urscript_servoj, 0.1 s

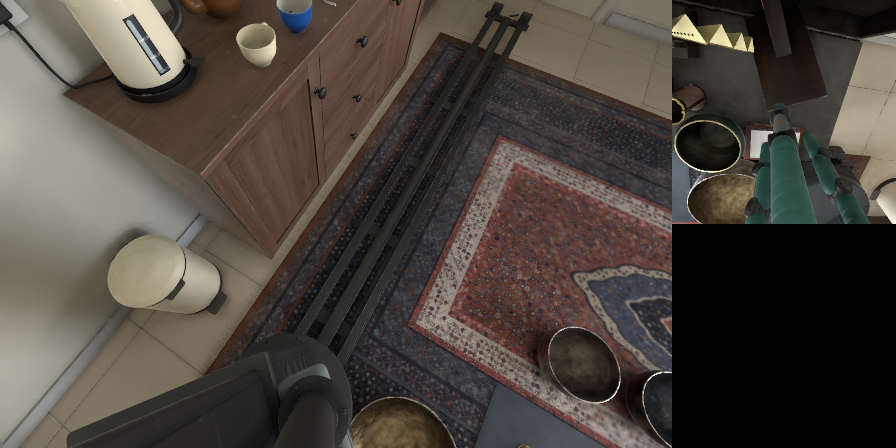R joints 22 7 81 77 -8 25 -33, 565 -260 492, 0 -1 -100, -2 -100 1, 50. Torso joints 602. Base. Camera -139 228 1297, -34 14 -93, 37 93 0
servoj([0.3830, 0.1219, 1.4140, 1.3376, -0.1353, 0.4446, -0.5813])
rq_move(156)
set_torso([0.602])
set_base([0.000, 0.000, 0.0000])

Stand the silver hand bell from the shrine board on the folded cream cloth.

servoj([0.3598, 0.1730, 1.3746, 1.5118, -0.0969, 0.1924, -0.5179])
rq_move(167)
